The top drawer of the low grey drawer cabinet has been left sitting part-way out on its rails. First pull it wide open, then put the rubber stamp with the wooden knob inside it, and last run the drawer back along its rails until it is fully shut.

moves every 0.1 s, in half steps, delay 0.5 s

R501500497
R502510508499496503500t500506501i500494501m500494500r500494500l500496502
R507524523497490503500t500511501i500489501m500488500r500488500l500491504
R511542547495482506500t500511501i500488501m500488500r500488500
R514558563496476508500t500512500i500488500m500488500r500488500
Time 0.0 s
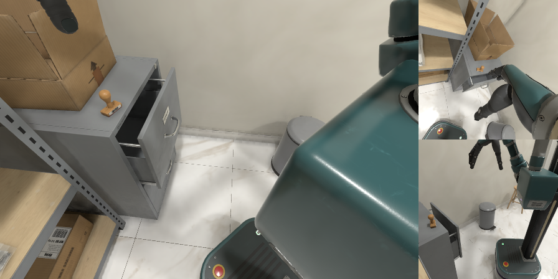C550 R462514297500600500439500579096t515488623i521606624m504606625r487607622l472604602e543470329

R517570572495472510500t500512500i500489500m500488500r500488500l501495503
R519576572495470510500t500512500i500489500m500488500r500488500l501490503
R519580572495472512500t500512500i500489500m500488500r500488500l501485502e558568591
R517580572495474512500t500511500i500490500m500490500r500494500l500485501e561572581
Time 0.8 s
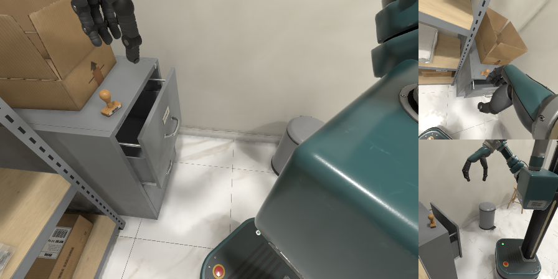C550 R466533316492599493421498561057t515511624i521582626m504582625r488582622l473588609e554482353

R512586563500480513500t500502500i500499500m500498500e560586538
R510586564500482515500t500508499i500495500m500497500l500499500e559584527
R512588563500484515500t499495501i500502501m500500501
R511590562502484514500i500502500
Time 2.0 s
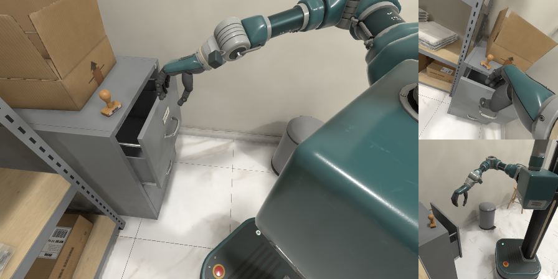C550 R473590359469594485406472520038t515520624i521574625m504574625r488575622l473576609e589533380

R506594546506494519500
R507586542505494517500
R506566534506496513500
R505548523504498507500
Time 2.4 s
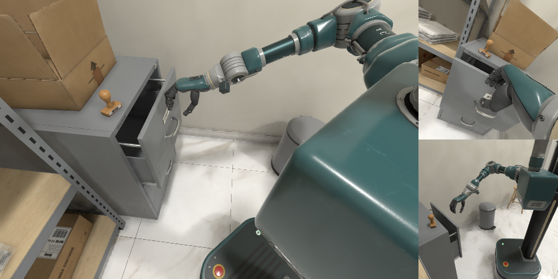C550 R475610371458590486410459513039t515520624i521574625m504574625r488575622l473576609e593544380

R502526512502498506500
R499510504501500502500
hold
hold
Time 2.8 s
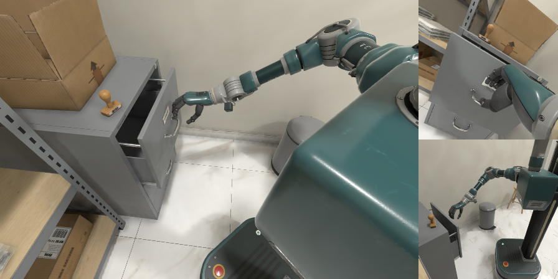C550 R476630381447584487415448507039t515520624i521574625m504574625r488575622l473576609e590557379

hold
hold
hold
R499498496
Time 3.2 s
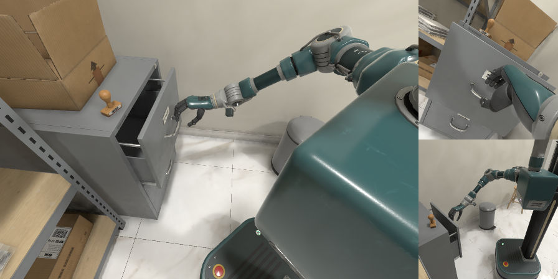C550 R476635384445582487417445505039t515520624i521574625m504574625r488575622l473576609e588561379

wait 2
R497502499
R489516499
R477532501
R468546504503502501500
R465552503
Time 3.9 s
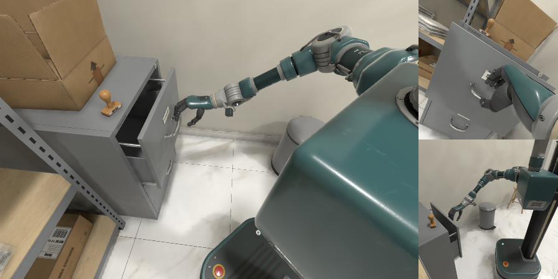C550 R476635384445583488417445506039t515520624i521574625m504574625r488575622l473576609e588561379

R475556500503502501500
R485554499
R494550500502502499500
R499542498
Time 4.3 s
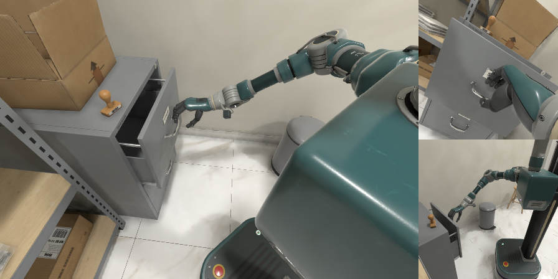C550 R474638384445583487416445506039t515520624i521574625m504574625r488575622l473576609e584564379

R513528496
R527514493
R546506494e533494498
R568504491e550490499
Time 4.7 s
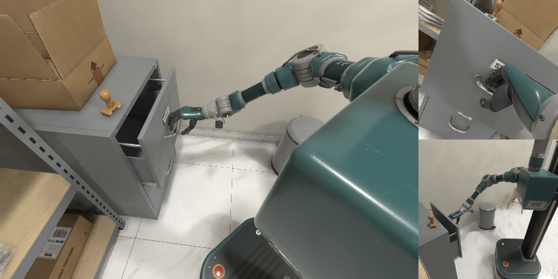C550 R468650385444582489417445506039t515520624i521574625m504574625r488575622l473576609e576573376

R589506489i500497500l500496500
R605506486i500496500
R611504486l500495501
R611504486i500495500
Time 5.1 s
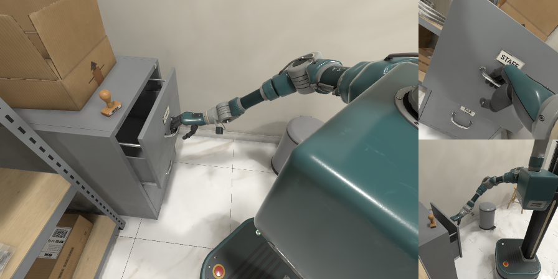C550 R470656385444582490417444506040t515520624i521576625m504574625r488575622l472579609e576577375

R611504486l500495501
R613504485
R612504483l499495500
R612504483
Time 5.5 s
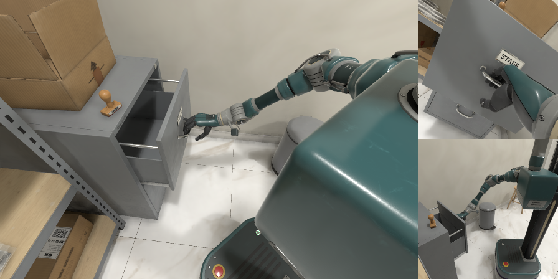C550 R486656383444582490417444505040t515520624i521576625m504574625r488575622l473579609e589574374

R612504483l498496500
R612504483
R610504484
R610504484
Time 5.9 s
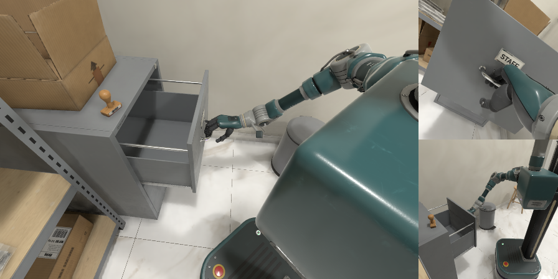C550 R508656380444582490417444505039t515520624i521574626m504574625r488575622l474577609e606569371

R610504484i500498499
R610504484l498497500
R610504482
R608504483
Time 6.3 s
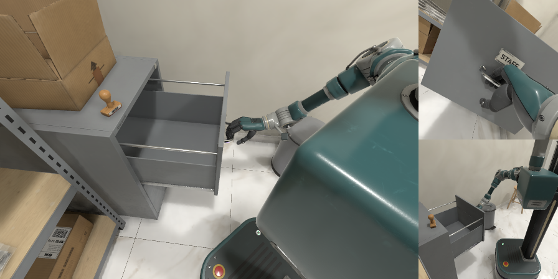C550 R531656377444582490417444505039t515520624i521573626m504574625r488575622l473576609e620564365

R596504486
R582504489l498496500
R560502491
R542500493i499500500
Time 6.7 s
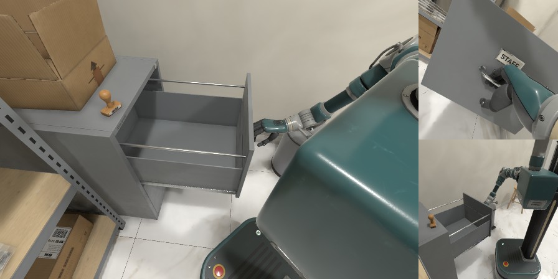C550 R553656374444582490417444505038t515520624i521573625m504574625r488575622l473576609e629558360

R522500495l498498501
Ri500502501l498498501
hold
R502502499
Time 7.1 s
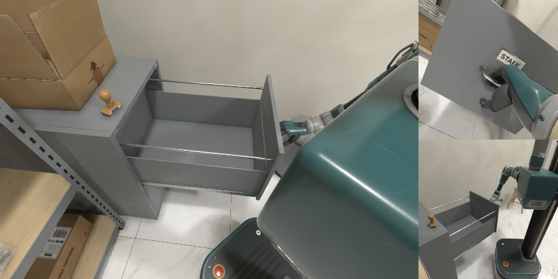C550 R573657371444582490417444505038t515520624i521572625m504574625r488575622l472576609e634555355

R502498499
R500480500l500498500
R498456501
R500428500502508499500l501500500
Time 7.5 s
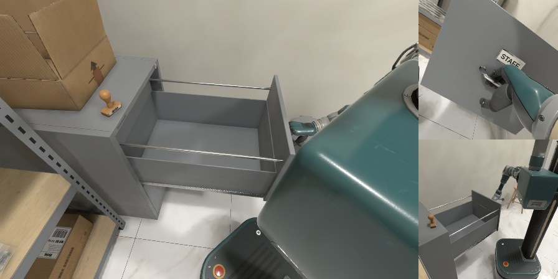C550 R578656370444582490417444505039t515520624i521573625m504574625r488575622l471576610e636554354

R504412499504514499500l501502500
R510404499508522498500e554430424
R515404500509528495500e552430406
R516402497511534494500e547430395
R516400499511534494500e535430392
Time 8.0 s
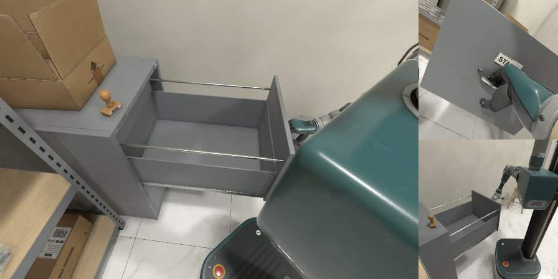C550 R578652371445583490417445506039t515520624i521574626m504574625r488575622l471574610e638551353

R515398501511534496500
R513398502511536496500
R506398505513536494500
R494400508511532494500
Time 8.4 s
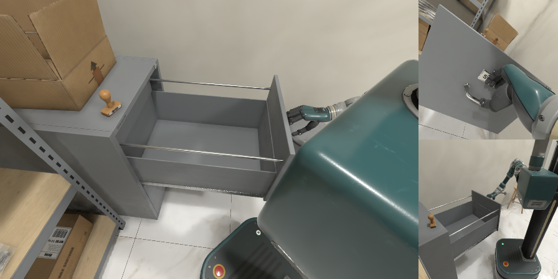C550 R580633372446584503417447516039t515520624i521574626m504574625r488575622l472576610e649535336

R469414514508524498500
R443430520506516500500
R419454523
R403474526501496502500
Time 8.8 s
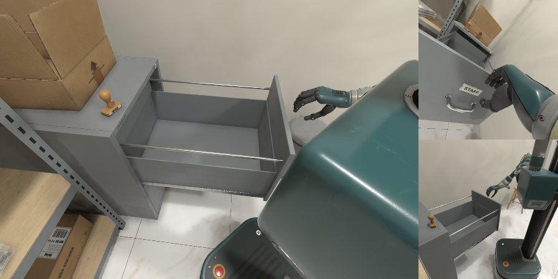C550 R584611373453585523421448533039t515520624i521574626m504574625r488575622l472576610e655521312

R393486526497490503500
R390488522497490503500
R388486517496488501500
R388486510496488499500
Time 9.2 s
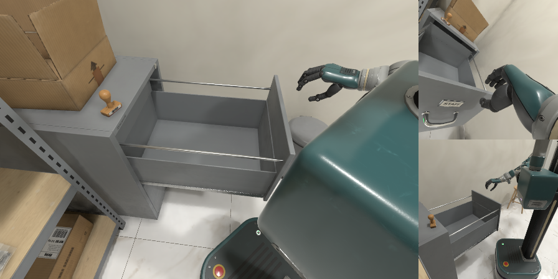C550 R579593376461585537427448544039t515520624i521574626m504574625r488575622l472576610e655517297

R389486506494488495500
R390482503496486495500
R390480497494486494500
R390480491493488492500
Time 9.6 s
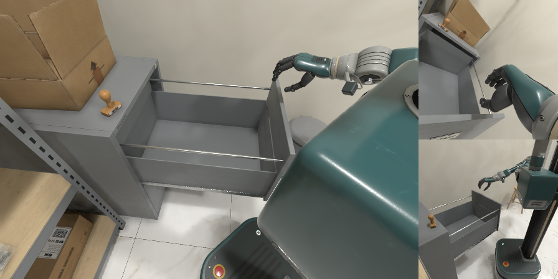C550 R557588381458585533426447542039t515520624i521574626m504574625r488575622l472576610e657531312

R390478484493488492500
R391476480493486492500
R393474479493486490500
R394474477494486487500
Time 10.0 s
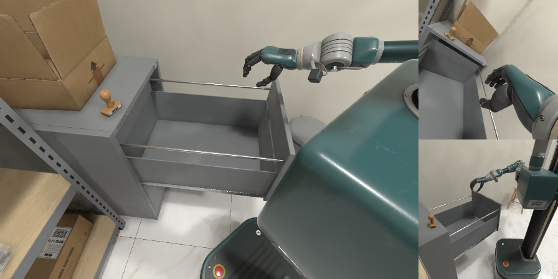C550 R533585382458587525421451536039t515520624i521574626m504574625r488575622l472576610e650542336

R395474474494486487500
R393476473494486487500e382476558
R392478476494488487500e379470549
R392480476494490487500
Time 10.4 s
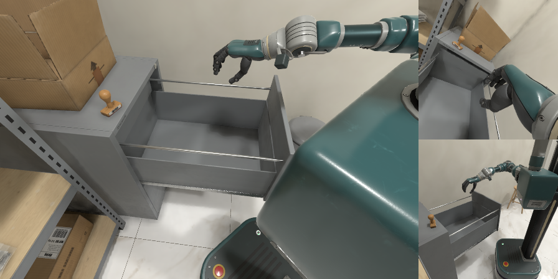C550 R510581379462591516414458531039t515520624i521574626m504574625r488575622l472576610e631543360

R392482476494492487500
R392480476496494489500
R392482477498494488500
R391484480498496488500
